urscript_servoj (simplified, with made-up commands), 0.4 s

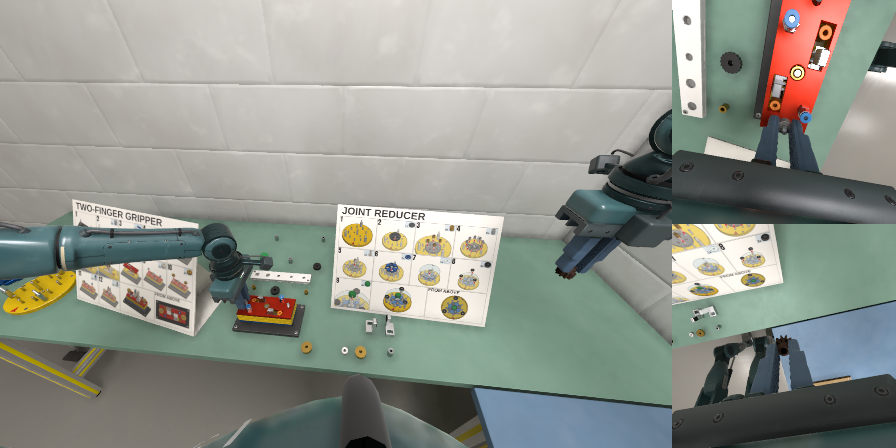R joints 106 73 -89 112 -80 104 -140, 391 -349 327, -1 -1 -100, 0 -100 1, 13. L joints 87 55 -113 103 82 -66 -40, 429 279 78, -1 0 -100, -100 0 1, 14. Torso joints 457. Base. Head 5 38. Camera 115 8 597, 78 7 -62, 9 -100 0
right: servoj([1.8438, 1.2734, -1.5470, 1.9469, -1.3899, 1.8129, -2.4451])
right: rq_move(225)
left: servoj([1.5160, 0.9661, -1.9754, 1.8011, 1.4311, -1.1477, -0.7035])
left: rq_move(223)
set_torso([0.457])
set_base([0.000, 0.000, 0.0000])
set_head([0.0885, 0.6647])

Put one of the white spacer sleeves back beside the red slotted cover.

right: rq_move(255)
left: rq_move(191)
set_base([0.000, 0.000, 0.0002])
